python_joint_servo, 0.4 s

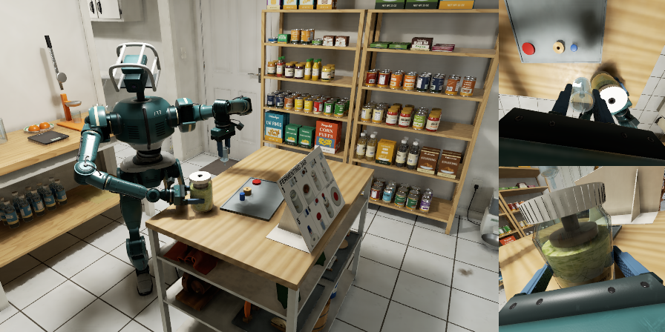R joints 68 16 -103 82 -137 -17 26, 470 169 64, 18 98 -11, 98 -18 -1, 103. L joints 110 55 -92 96 -77 103 -107, 462 290 250, 1 0 -100, 51 -86 0, 36. Torso joints 344. Base. Camera 1824 -136 840, -84 34 -42, 38 93 -1
right.servo_j([1.184, 0.271, -1.799, 1.423, -2.392, -0.290, 0.461])
right.gripper.move(0.103)
left.servo_j([1.922, 0.958, -1.606, 1.676, -1.348, 1.798, -1.868])
left.gripper.move(0.036)
torso.move(0.344)
base.move(0.000, 0.000, 0.000)

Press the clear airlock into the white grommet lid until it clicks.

right.servo_j([1.181, 0.272, -1.795, 1.424, -2.391, -0.289, 0.459])
right.gripper.move(0.094)
left.servo_j([1.895, 0.745, -1.579, 1.664, -1.314, 1.750, -1.667])
left.gripper.move(0.026)
